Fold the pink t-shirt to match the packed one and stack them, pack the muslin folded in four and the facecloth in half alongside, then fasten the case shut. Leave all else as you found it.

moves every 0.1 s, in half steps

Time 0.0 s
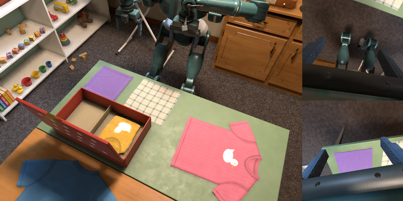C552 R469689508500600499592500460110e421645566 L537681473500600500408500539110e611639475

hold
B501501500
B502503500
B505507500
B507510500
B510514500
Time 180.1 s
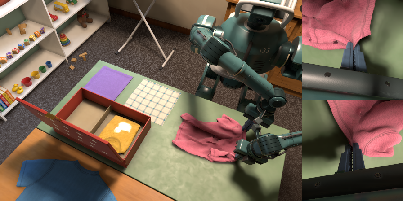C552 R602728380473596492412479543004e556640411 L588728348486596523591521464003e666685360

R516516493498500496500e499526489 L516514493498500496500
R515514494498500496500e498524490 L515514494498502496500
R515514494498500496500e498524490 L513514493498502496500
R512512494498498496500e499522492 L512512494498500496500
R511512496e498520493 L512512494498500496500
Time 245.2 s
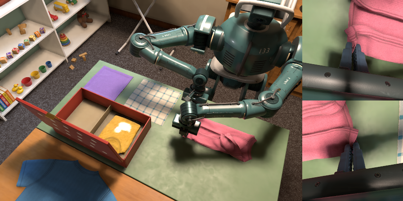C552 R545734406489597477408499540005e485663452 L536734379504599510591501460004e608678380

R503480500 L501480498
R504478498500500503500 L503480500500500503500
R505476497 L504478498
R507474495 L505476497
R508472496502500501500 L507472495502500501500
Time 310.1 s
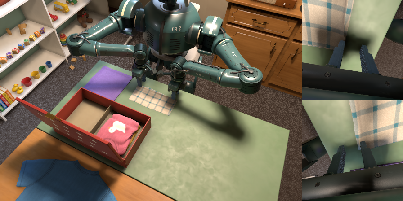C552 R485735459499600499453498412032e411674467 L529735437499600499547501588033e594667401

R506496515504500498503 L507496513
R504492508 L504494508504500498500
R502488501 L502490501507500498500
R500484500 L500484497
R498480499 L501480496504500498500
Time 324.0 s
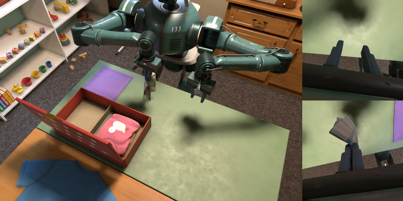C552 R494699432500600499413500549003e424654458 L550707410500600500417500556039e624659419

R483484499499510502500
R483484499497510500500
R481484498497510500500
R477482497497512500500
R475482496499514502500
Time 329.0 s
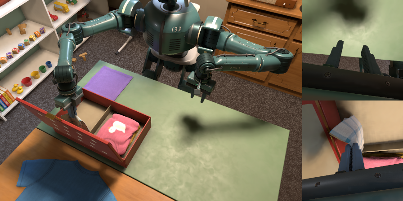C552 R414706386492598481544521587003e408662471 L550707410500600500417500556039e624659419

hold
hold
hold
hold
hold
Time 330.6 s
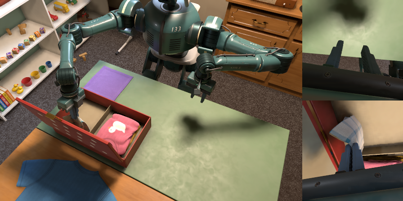C552 R415710388491598481544521587003e407664472 L550707410500600500417500556039e624659419

R507510511
R509510517501500498500
R511508522
R513508526
R514510527
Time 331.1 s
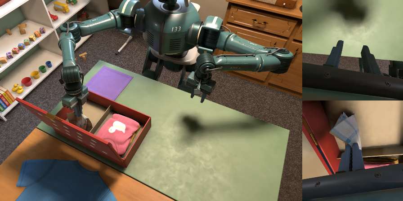C552 R418713393492598481545521587003e404664476 L550707410500600500417500556039e624659419

R513512528
R515516530
R513520528503500500500
R514522527
R514524527504500498500
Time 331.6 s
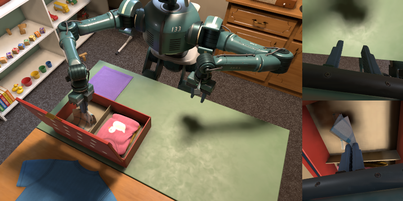C552 R422718401492598482545520587003e400666481 L550707410500600500417500556039e624659419

R513526526504500498500
R511526524504500498500
R512526523504500498500
R511526522
R508526519504500498500
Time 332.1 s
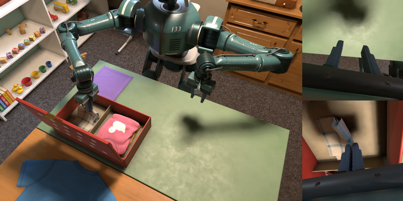C552 R425725407494599485545516588003e398669484 L550707410500600500417500556039e624659419

R507522516504500498500
R509520515504500498500
R509520515
R506518512504500498500
R504514511
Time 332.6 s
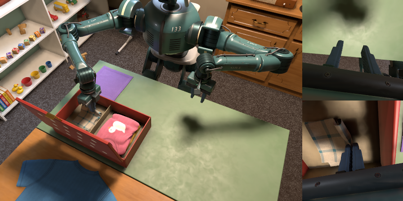C552 R427730411495599489545512588003e398672485 L550707410500600500417500556039e624659419

R505512509
R504512508501500498500
R503512505
R503510505503500500500
R503508505
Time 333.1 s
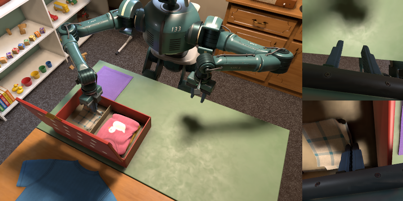C552 R428733412496599490545511589003e397673486 L550707410500600500417500556039e624659419

R502504504
hold
hold
hold
R502500501501500498505
R502500504504500498507
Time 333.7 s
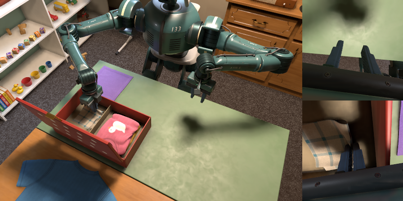C552 R428733413496600491545510589009e397673486 L550707410500600500417500556039e624659419

R502500504
R502500504503500500503
R502500504504500498500
hold
R503500503504500498500
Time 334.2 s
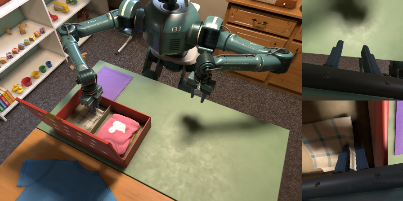C552 R428733414498600494545506589013e398673485 L550707410500600500417500556039e624659419

R502498504504500498504
R502498504504500498500
R500498503504500498500
R502498501504500498500
R500496500
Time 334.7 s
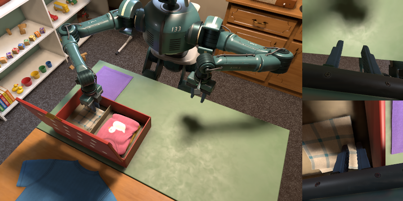C552 R429733415499600498545502589017e398673484 L550707410500600500417500556039e624659419

R500490500501500498500
R500484500
R500480500503500500500
R500476500
R501474498
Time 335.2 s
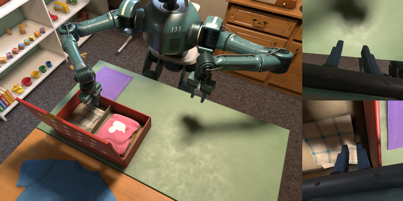C552 R429728415500600500545500589017e398671484 L550707410500600500417500556039e624659419

R500472500
R500472500e503478497
R500470500501498498500e503480497
R500466500500496500500
R499462502500496500500
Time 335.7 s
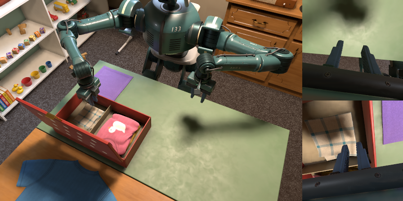C552 R429719415500600500544500590017e399667484 L550707410500600500417500556039e624659419

R499458504500496500500
R500456503500496500500
R500454503500496500500
R500456503
R500472503
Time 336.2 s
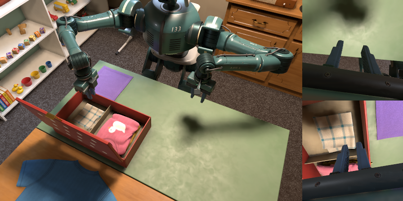C552 R429708416500600500541500591017e399662484 L550707410500600500417500556039e624659419

hold
hold
R500500500
B500499500
B500495500
R499500502500498500500 B500488500
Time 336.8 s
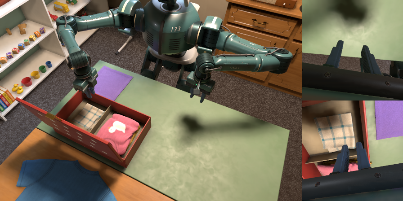C552 R428707416500600500541500591017e398662485 L549707410500600500417500556039e623659419

R497500500 B500481500
B500475500
B500470500
B500468500
B500469499
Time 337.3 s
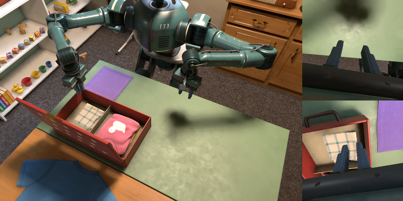C552 R414707422500600500541500591017e386662490 L535707416501600500417500556039e611659425

B500472499
B500477500
B500484500
B500491500
hold
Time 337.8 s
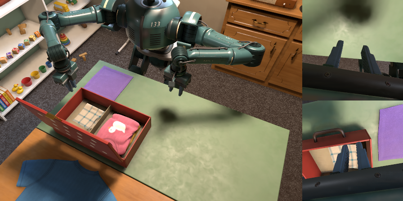C552 R405707426500600500541500591017e375662494 L526707420501600500417501556039e600659429

hold
hold
hold
hold
R502500504500470500503 L496500502
R507500508500438500505 L493500502
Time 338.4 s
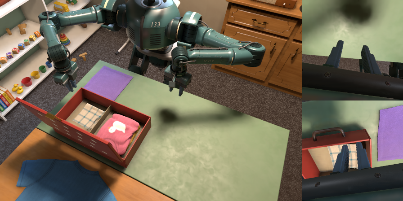C552 R405707426500600500533500594017e375662494 L526707420500600500417500556039e600658428

R507500511500426500500 L491500505
R507500511500426500500 L491500505
R508500509500426500500 L489500504
R507500508501428498503 L488500506
R507500508501428498500 L487502507500498500500
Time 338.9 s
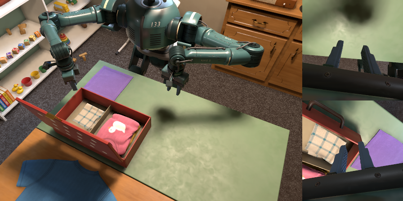C552 R407707428500600500466500594025e375663495 L524707421500600500417500556039e598657427

R507500511498426499500 L487502507
R508500509498426499500 L485500509
R508500509500426500504e498496506 L483500509
R508502509500426500500 L480502509499500502500
R508500509500426500500 L478502511
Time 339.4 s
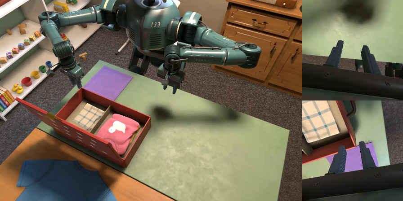C552 R409707431500600500414500551029e374664497 L519708423500600499417501555039e594656424

R508500509500424500500 L474502513500498500500
R509500508500422500503 L473502514500498500500
R509502508501422498500 L470502515
R511502509501422498500 L468502518
R511502509500422500500 L464504520499498502500e464482484
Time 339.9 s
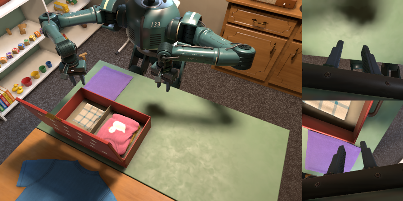C552 R412707433500600501402500481032e374665497 L511708427500600499416501554039e586654419

R511502509498422499504 L461504520
R511502509498422499500 L457504522
R509502508500424500500 L456506523
R509502508500422500500e501498498 L454506525500498503500
R511502509501422498503e501498498 L450506527499498502503
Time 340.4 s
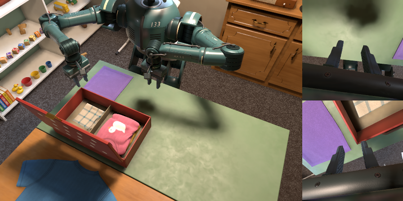C552 R415708436500600500440500420036e374666497 L500709433499600498415500553039e573650415

R509502508501426498500e500500500 L444510532499498502500
R511506506501430498500 L440514536499498502500
R511506506501434498500 L436518541499498502500
R511504506500440497500 L434522544497498503500
R511506506500442497500 L431524547496498502500
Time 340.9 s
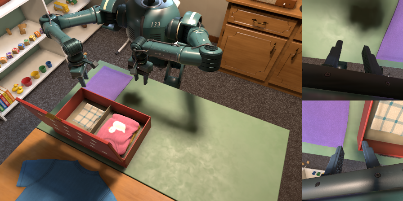C552 R418709437501600501499501400039e374667497 L483714443498600496414500551042e550648412

R511508506501444498503 L433524549496498502500e403494509
R511510506501444498500 L437524547499498502503e412494514
R511510506501444498500 L439524544497498503500e418502516
R509510505501444498500 L446522541e425508517
R509510505501444498500 L452520541497498503500e433508520
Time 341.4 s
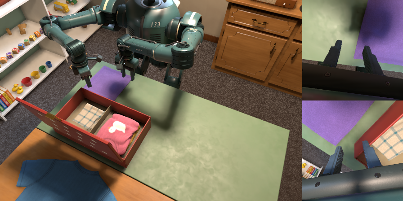C552 R420712439501600502550501413042e374669496 L466720455498600494413501550045e526648415

R510512503500444497500 L454518538e438506522
R509512505500448497503 L457518537499498502500
R509512505501462498500 L460518537497500503500
R509514505501476498500 L464516535496500502500
R509516505501486498500 L468514531
